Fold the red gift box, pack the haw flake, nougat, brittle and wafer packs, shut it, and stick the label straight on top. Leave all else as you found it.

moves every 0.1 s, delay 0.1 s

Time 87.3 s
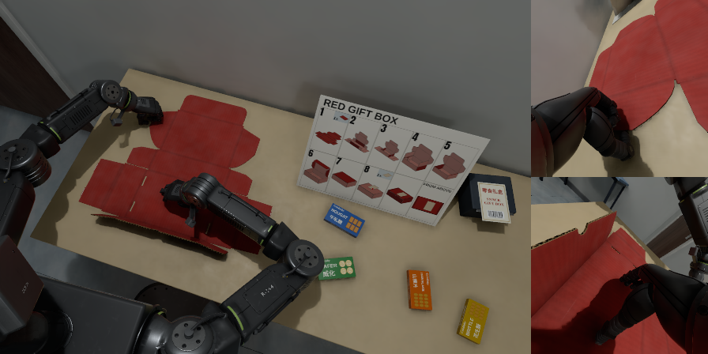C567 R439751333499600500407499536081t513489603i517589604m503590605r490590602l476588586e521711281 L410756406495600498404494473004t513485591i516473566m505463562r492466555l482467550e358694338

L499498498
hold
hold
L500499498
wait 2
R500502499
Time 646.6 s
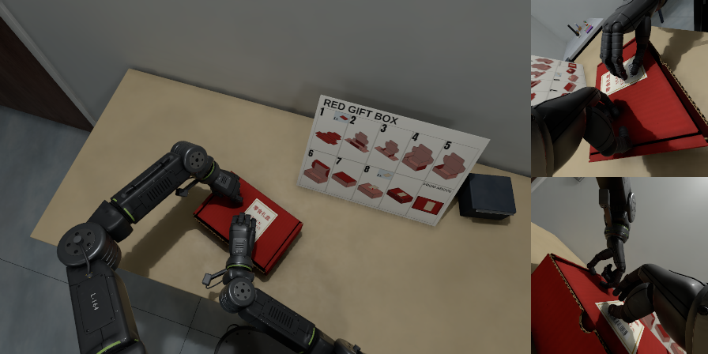C567 R484733312503577564503436577014t512527604i518553605m503553605r490554602l477555592e547729228 L475738333492600503405492531011t514477591i514444592m505464562r491466556l482467550e415680283

R503503502
R504503503
R505503505t499495501
R506503506
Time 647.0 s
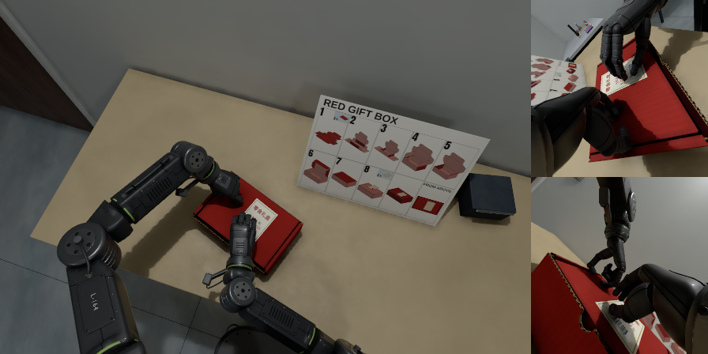C567 R484733313503577564503436577012t512528604i518553605m503553605r490554602l477555592e547729228 L475738333492600503405492531011t514477591i514444592m505464562r491466556l482467550e415680283

R507503507t499494502
R507503507t499493502
R507503507
R507503507t498491502 Li498489504
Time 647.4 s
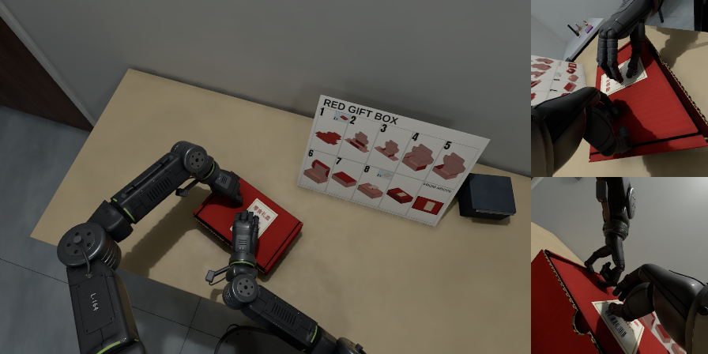C567 R486733315503577564503436577011t514529604i518553605m503553605r490554602l477555592e548729229 L475738333492600503405492531011t514477591i514444592m505464562r491466556l482467550e415680283

R507504507
R507504508t497490502 L500507499
R507503508
R507503508t496488502
